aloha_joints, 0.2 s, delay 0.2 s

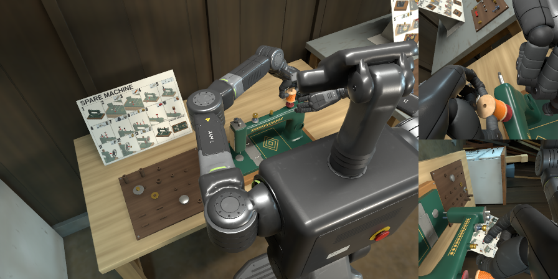R joints 7 62 -7 121 -74 52 85, 400 -213 280, 66 32 -68, -27 94 19, 10, tips 15 29 124, 15 64 125, 6 43 75, -10 40 66, -22 39 59. L joints 87 -9 -88 57 97 -54 -18, 479 -222 278, 0 0 -100, -18 98 0, 16, tips 17 -25 107, 18 -67 108, 6 -45 63, -10 -43 56, -22 -42 51. Torso joints 379. Base. Camera -245 318 1036, 64 -18 -75, -36 -93 -8
[1.515, -0.151, -1.536, 0.993, 1.686, -0.949, -0.310, 0.17, 0.017, -0.025, 0.107, 0.018, -0.067, 0.108, 0.006, -0.045, 0.063, -0.010, -0.043, 0.056, -0.022, -0.042, 0.051, 0.125, 1.081, -0.129, 2.119, -1.294, 0.913, 1.475, 0.10, 0.015, 0.029, 0.124, 0.015, 0.064, 0.125, 0.006, 0.043, 0.075, -0.010, 0.040, 0.066, -0.022, 0.039, 0.059, 0.379, 0.000, 0.000, 0.000]

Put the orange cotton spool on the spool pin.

[1.494, -0.154, -1.543, 0.987, 1.673, -0.935, -0.315, 0.01, 0.017, -0.029, 0.105, 0.019, -0.060, 0.105, 0.006, -0.045, 0.063, -0.010, -0.043, 0.056, -0.021, -0.041, 0.051, 0.125, 1.081, -0.129, 2.119, -1.294, 0.913, 1.475, 0.10, 0.015, 0.030, 0.124, 0.015, 0.065, 0.126, 0.006, 0.043, 0.075, -0.010, 0.040, 0.065, -0.022, 0.039, 0.059, 0.379, 0.000, 0.000, 0.000]
